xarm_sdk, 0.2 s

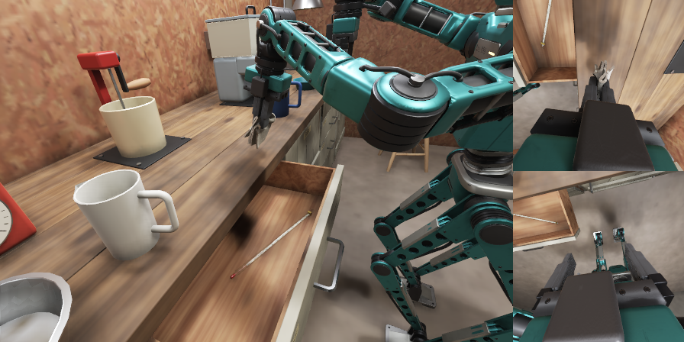R 403 72 338, 0 0 -100, 0 -100 0, 94. L 562 265 258, 26 -3 -96, 96 -9 26, 11. Camera 311 781 462, 40 -75 -52, -90 -43 -8
right.set_servo_cartesian([403.2, 71.8, 337.6, -179.9, 0.0, 0.0])
right.set_gripper_position(850)
left.set_servo_cartesian([562.5, 265.1, 257.8, 164.8, 0.1, 84.7])
left.set_gripper_position(100)

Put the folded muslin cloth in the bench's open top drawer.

right.set_servo_cartesian([403.3, 71.8, 337.6, -179.9, 0.0, 0.0])
left.set_servo_cartesian([562.6, 265.2, 257.8, 164.7, 0.1, 84.7])
left.set_gripper_position(63)
